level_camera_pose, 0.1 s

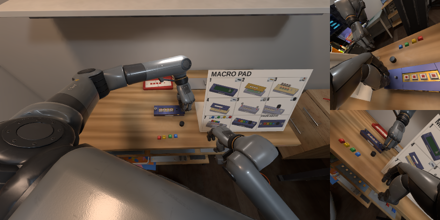R 212 542 188, 1 100 -5, -16 5 99, 31, tips 17 23 123, 26 71 125, 6 71 125, -13 40 67. L 93 554 389, 1 100 0, -49 0 87, 4, tips 17 -36 123, 24 -57 125, 6 -56 124, -14 -43 57. Head 22 56. Camera 596, 0 83 56, 100 0 0
R553636297501600495484505599031t500500500i500500500m500500500r500500500 L523639347501600500451500587004t500500500i500500500m500500500r500500500 E500500

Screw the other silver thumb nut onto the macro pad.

Rt500501500r500499499 L523638347500600500445500583003t500501500i500499500m500499500
